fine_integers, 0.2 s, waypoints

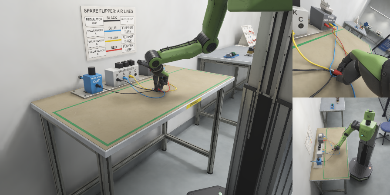R 244 -429 866, 5 -9 -99, -77 -64 3, 7, tips 15 32 124, 24 55 125, 8 53 125, -10 40 61. Base. Camera 576 607 1245, -23 -90 -37, -97 25 -1
24372,-42863,86563,27849,-12998,1240,707,1534,3197,12445,2358,5522,12530,758,5286,12545,-970,4043,6095,0,0,0

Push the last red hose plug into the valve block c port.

24591,-42945,87051,27976,-12772,1515,0,1712,4993,11868,2182,4676,12219,592,4350,12096,-971,4045,5880,-1,0,3
